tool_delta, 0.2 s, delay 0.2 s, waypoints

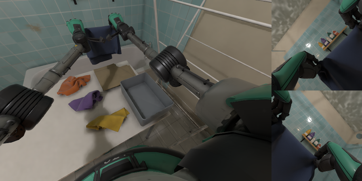R -159 236 746, -34 54 77, -39 -82 41, 0, tips 14 42 123, 21 54 126, 4 53 128, -13 47 122, -27 49 109. L -339 240 639, -48 56 68, 15 81 -56, 0, tips 26 -53 119, 23 -66 126, 6 -42 121, -12 -51 121, -28 -52 109. Base. Head -20 49. Camera 564, 2 79 62, 100 -2 0

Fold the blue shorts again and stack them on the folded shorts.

R500500499500500500500t507537477i498475487m501482490r500501500l500500500 L500500499499500500501t495474482i496527489m499504497l500499500 B500500500 E497499
